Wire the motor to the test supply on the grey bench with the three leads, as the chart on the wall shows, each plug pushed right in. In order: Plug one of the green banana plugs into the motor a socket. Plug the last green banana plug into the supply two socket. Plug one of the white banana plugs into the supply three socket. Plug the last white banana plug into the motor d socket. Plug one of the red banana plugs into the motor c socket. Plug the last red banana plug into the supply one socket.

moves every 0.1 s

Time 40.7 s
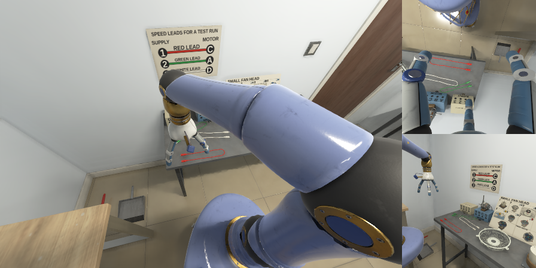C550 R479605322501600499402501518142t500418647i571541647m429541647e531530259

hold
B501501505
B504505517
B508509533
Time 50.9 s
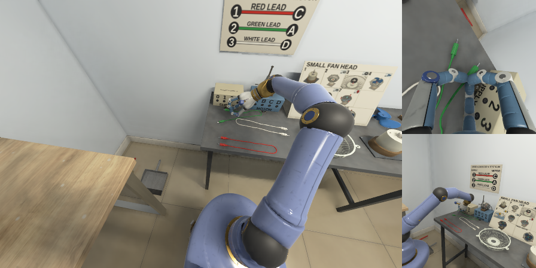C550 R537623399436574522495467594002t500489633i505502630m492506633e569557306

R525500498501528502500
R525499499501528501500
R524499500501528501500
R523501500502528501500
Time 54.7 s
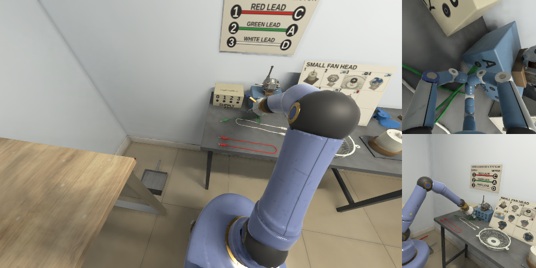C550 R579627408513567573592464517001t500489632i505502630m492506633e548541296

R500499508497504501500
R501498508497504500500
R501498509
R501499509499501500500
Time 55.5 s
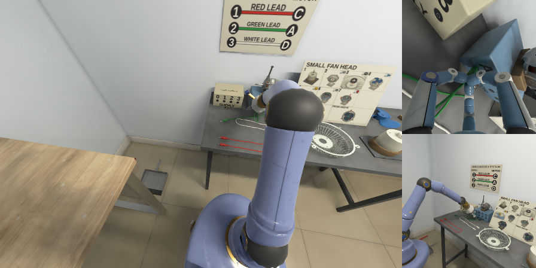C550 R579626410516571569593466514002t500489632i504502629m491506633e539543300

R500500498
R500501496t500505498m507495496
R500500495t500501499i499499499m502498498
R499500496t500499500i500500499m499500500
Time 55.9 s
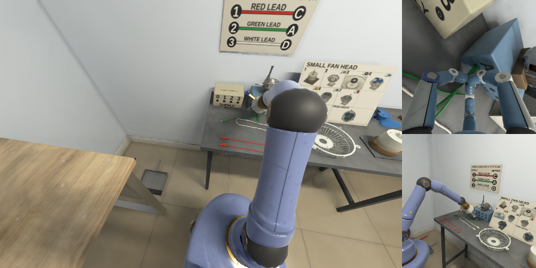C550 R579626409516571569593466514001t500489633i505502630m492506633e540543299

R499500497t500498499i501500499m498500499
R499498497t500496500i505503501m496502500
R499490493498496500500t500491500i510507502m492504500
R497481490497492500500t500493500i510507502
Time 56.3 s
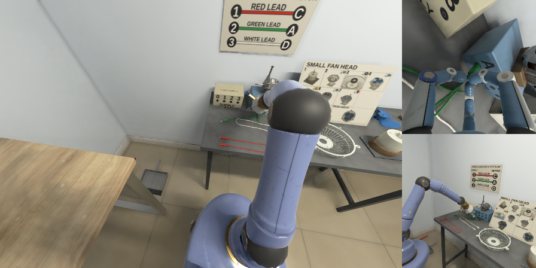C550 R578625407514572568593466516010t500485632i509505631m488508633e540541296

R495475488496487501500t500496500i507505502m495502500
R492476488495482501500i504502501
R490483491496477500500i502501501
R487492495498474500500
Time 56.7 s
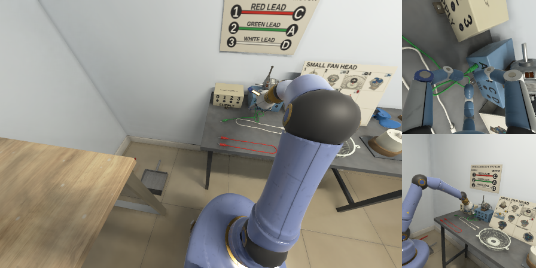C550 R574615403497576565585468542022t500480632i516509632m483510633e544538290

R486498498499473501500
R485500498499473501500
R485501498499472500500
R485501499499471500500
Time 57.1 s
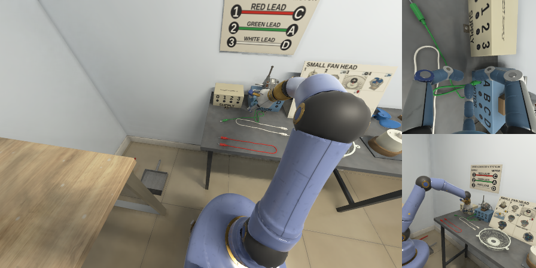C550 R566615402471577557561468573023t500481632i516510633m483510633e551541293

R485501500499472500500e511514520
R486501500499473500500
R486501498499472500500
R487502497499472500500
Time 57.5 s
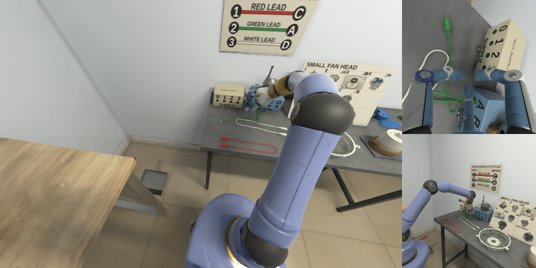C550 R558615401451578539524469592023t500481632i516510633m483510633e556547301

R485502497499473500500
R486503498500473500500
R486502497500472500500
R486501496499473500500
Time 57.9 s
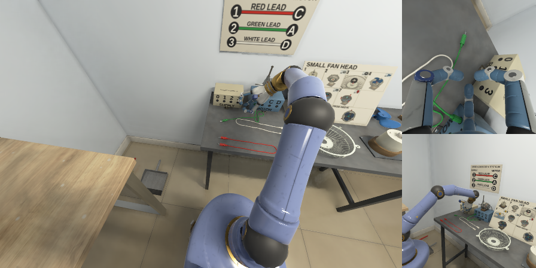C550 R550616398440579515484470594023t500481632i516510633m483510633e560556311

R486502496499473499500
R486504498500473499500
R485506498500474500500
R486509497500478500500
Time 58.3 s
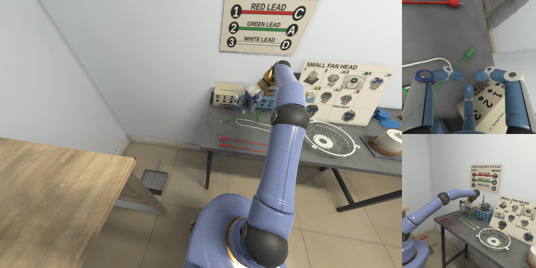C550 R544618396440580490447471580023t500481632i516510633m483510633e560570322

R490514497500487500500
R493517498500495500500
R497511499
hold
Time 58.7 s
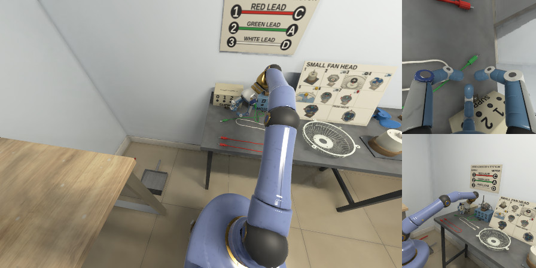C550 R540624394442580483438471573023t500481632i517510633m483510633e558574325

hold
hold
hold
R491509497
R483518494500499500500
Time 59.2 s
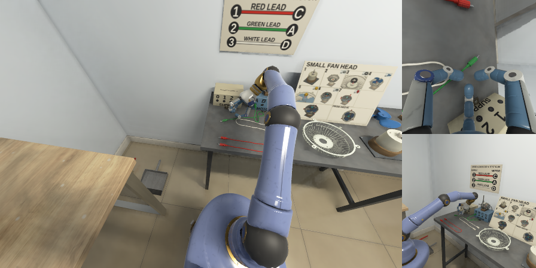C550 R538627394442580483438471573023t500481632i517510633m483510633e558572324

R481521494
R483521495500499500500
R486517496
R490512497t500503500i498499500m503498500
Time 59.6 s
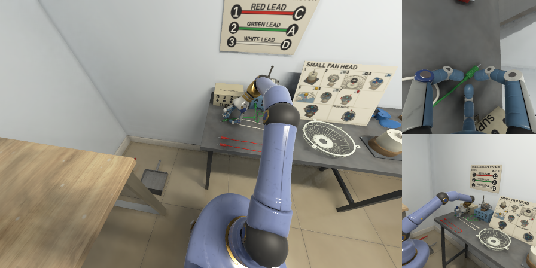C550 R531635392442579482437471572023t500481632i516510633m483510633e555569323

R494506498t500505500i496497500m505497500
hold
R498503500t500504501i496497500m505497500
Rt500504501i495498500m505497500
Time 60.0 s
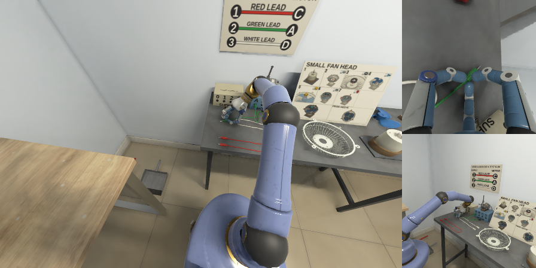C550 R530636391443580482437471572011t500487632i512507633m489507633e554568323

Rt500504501i495498500
Rt500502500i495498500
Ri499499500m501499499
R500500501t500502498i497498497m504497496
R502491502499503501500t500504497i495497496m506496495
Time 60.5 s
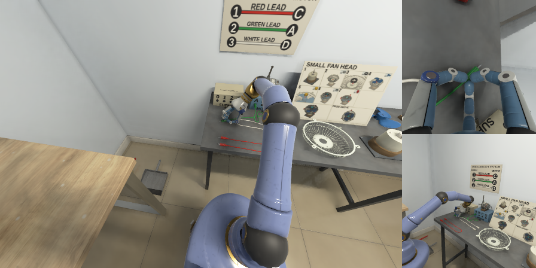C550 R530635391442580482437471572007t500488633i510505633m491506633e554568323

R503480503499507503500
R504473503500511504500
R503473503500515504500i498499500
R503481503499520503500t500504497i499499500
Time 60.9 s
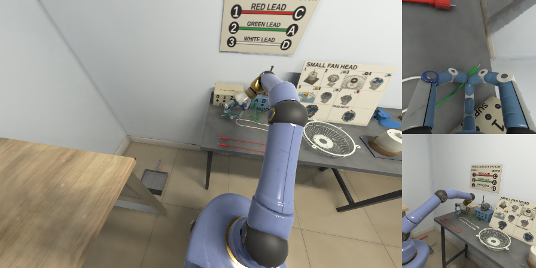C550 R531625393436577491451469581004t500488633i507504630m491506633e556563318

R503490504500525503500m506495496
R503496504501527503500e494473476
R503499503500527502500t500505497i498499499m506494495e491474476
R502500504500528502500i497499499m507494494
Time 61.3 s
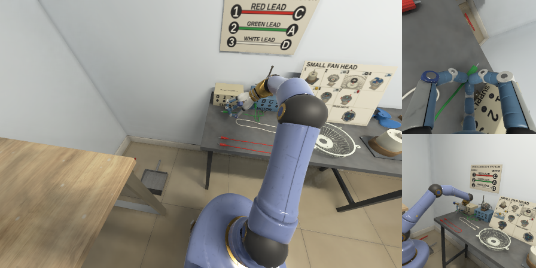C550 R532623396435574517487468594004t500489632i507504631m492506633e554552308

R503500504501528502500t500506496
R502500504502528501500i496498497
R502499504502528501500
R502499504501528501500
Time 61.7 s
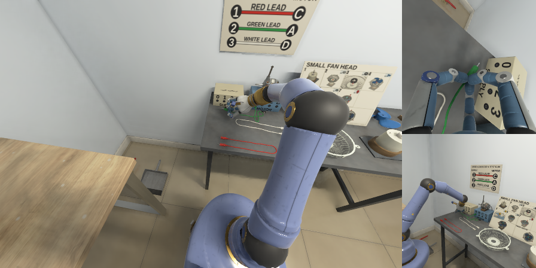C550 R535623399446571544529466590002t500489632i505503630m492506633e550543298

R502500504501528501500
R502500504502528501500
R502500504502528500500
R501500504502528500500
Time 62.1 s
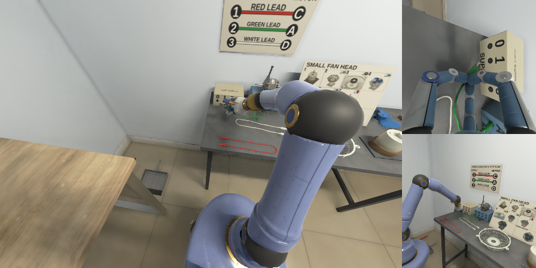C550 R537623402468570564564466569002t500489632i505503630m492506633e544538290

R501500504502527500500
R501500503502525500500
R501500503502523500500
R501502507502522499500
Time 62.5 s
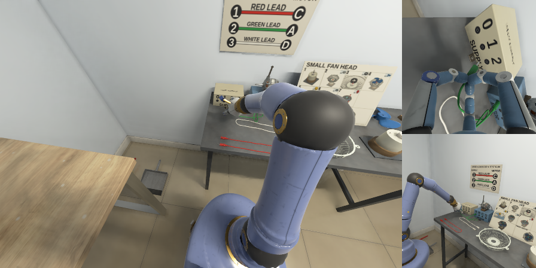C550 R540623403495568573586465538002t500489632i505503630m492506633e535536287

R501505512502520499500
R501504516502515499500
R502504517
R501504514
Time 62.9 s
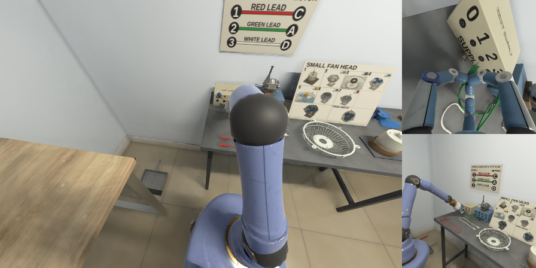C550 R542625409511566574592464518002t500489632i505503630m492506633e519541293

hold
R499501501t500504498i498500500m505495496
Rt500502499i500501501m503496497
hold
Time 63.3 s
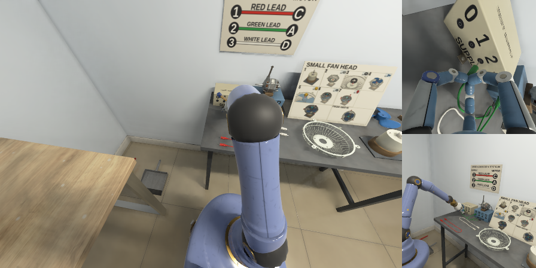C550 R542626410512566574591464518002t500489632i505503630m492506633e518542294

R500500500500501500500t500503499i499500500m504496497
R500502500500503500500t500504498i498499499m505495496
R499503501500503500500m506495496
R500502501500503500500
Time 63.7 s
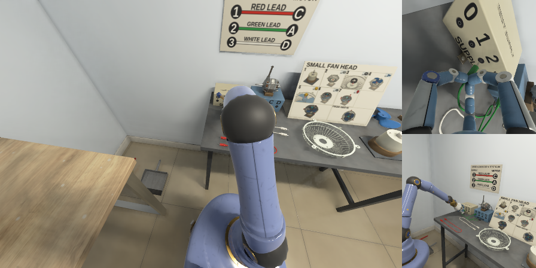C550 R542627410514566574592464515002t500490633i505503630m492506633e516543295

R501502501t500502498i500501500m504496497
R500501503500501499500t500503498i499500500
R501500505
R500499506i498500499m505495496
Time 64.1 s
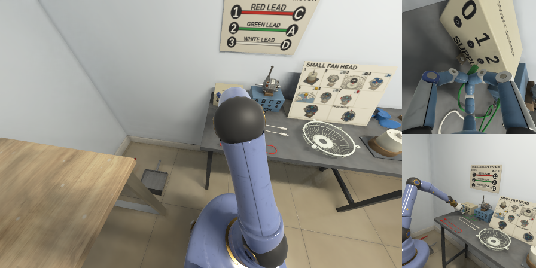C550 R542627412516566573592463514002t500489633i506503631m492506634e513545296

R501498506t500504497i498499498m505495495
R501499506
R501500507t500505497i497499498m507494494
R501500506m508494494
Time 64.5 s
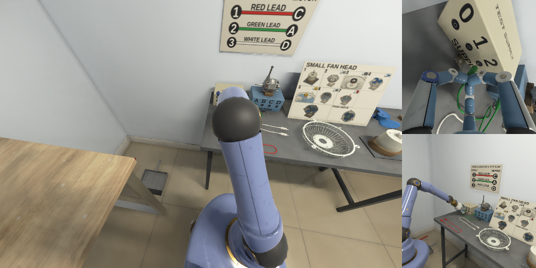C550 R542627414516566573592463514002t500489632i505502629m491506633e512546298

Rt500506497i497498498
hold
R501500505
hold
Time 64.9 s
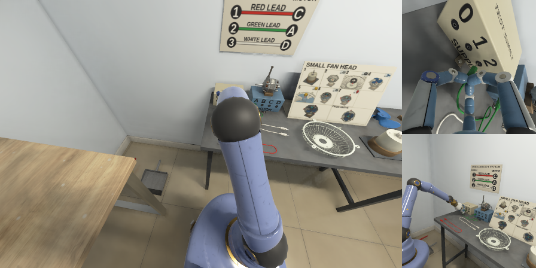C550 R542627414516566573592463514002t500489631i504502629m491506633e512546298

hold
R501500501
R501500497
R501500495
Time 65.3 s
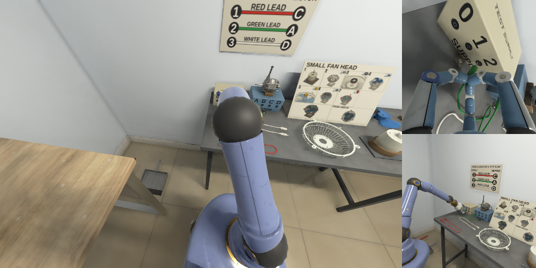C550 R543627413516566573592463514001t500490632i505502629m492507633e512545297

R501500495t500505498i498499499
R500500497t500504498m506494495
Ri498500499
R500500499
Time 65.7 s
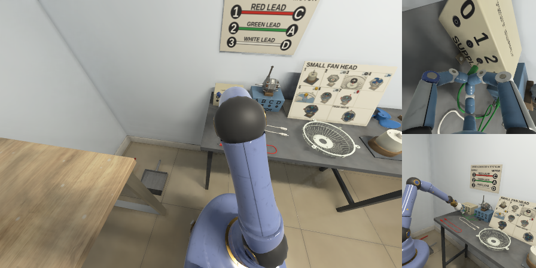C550 R543627411516566573592463513001t500490632i505502630m492507633e513545296

R500500499
Rt500503498i499500500m505495496
Rt500503499i500500501m504495497
hold
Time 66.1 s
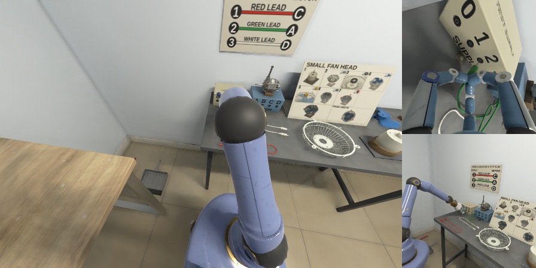C550 R543627411516566573592463513002t500490632i505503630m492507634e513545296

R499499501t500503498i499500500m504495496
R498498502i498500499m505495496
Rt500504497i498499498m506494495
R500499502
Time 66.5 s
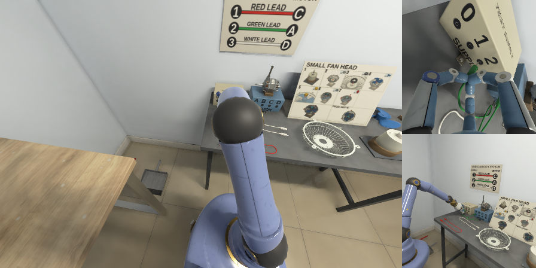C550 R542627412516566573592463513002t500490633i505503631m492507634e512545296

R501500503i499500500m505495496
R501500503t500503498m504496496
R501500504
R501500505m504495496
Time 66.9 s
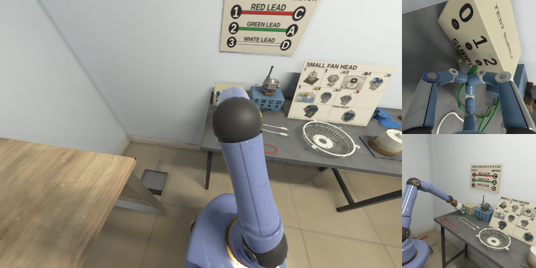C550 R542627413516566573592463514002t500489633i505502630m492507634e512546297

Rt500504498i499500500m506495496
R501500504i499500500m507495495
R501500504t500505497i499499499m508494494
Rt500506497i498499499m509494493
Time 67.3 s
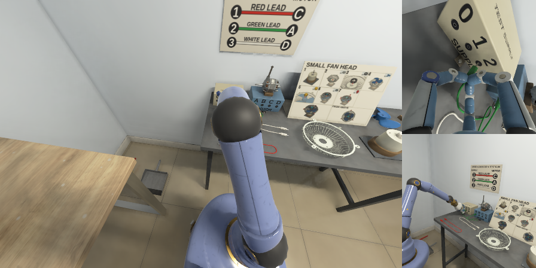C550 R543627413516566573592463514002t500489632i505502630m491506634e512546298

Ri498499498
Ri497498498m509493493
hold
R501500501t500506497
R501501499
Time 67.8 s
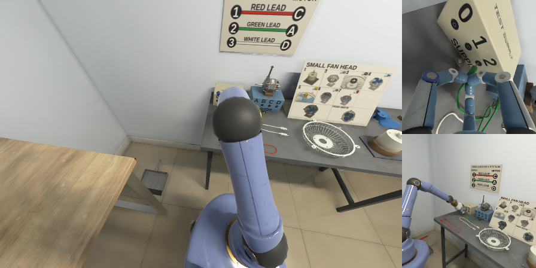C550 R543627413516566573592463514002t500489632i504502630m491507634e512546297

R501501497
Rt500504498i498500499m506495495
hold
hold
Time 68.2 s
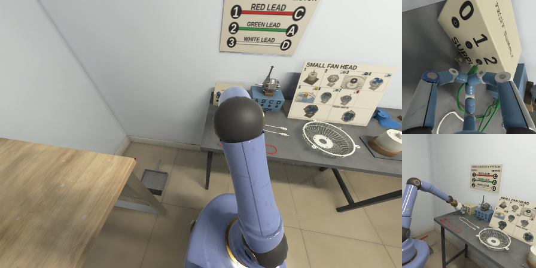C550 R543627412516566573592463513001t500490633i505502630m492507634e513545296

R500500501t500503498i500501500m504495496
R501500502i499500500m505495496
R501499503t500504497i499499499m506495495
R500499503i498499499m506494495
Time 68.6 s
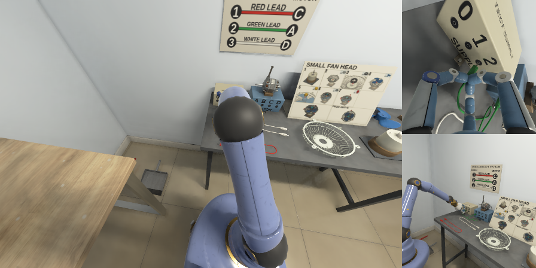C550 R543627413516566573592463513002t500490633i505503630m492507634e513546297

R500500502
hold
hold
R501500504499502501500t500505497i497499498m508494494
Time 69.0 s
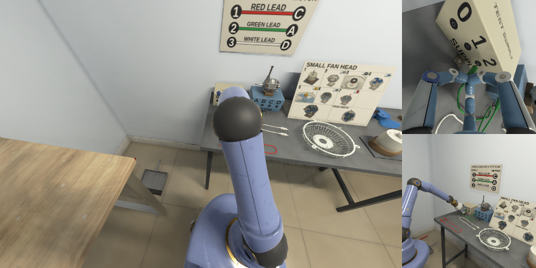C550 R543627414516566573592463513002t500490633i505502630m492507634e512546297

R500499507498503501500m507494494
R499499508498503500500m508494494
R500499508499503500500t500506496i496498497m508493493
R501499508
